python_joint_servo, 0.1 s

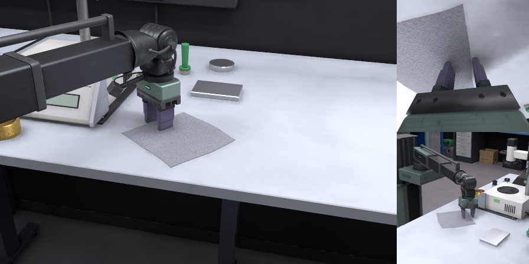R joints 26 175 175 0 -90 11, 725 -329 959, 0 0 -100, 60 80 0, 39. Torso joints 672. Camera -89 -581 1390, 86 17 -48, 21 -98 3
arm.servo_j([0.454, 0.175, 0.175, 0.001, -1.570, 0.195])
arm.gripper.move(0.039)
torso.move(0.672)

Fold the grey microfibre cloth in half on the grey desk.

arm.servo_j([0.458, 0.176, 0.176, 0.001, -1.571, 0.192])
arm.gripper.move(0.031)
torso.move(0.671)
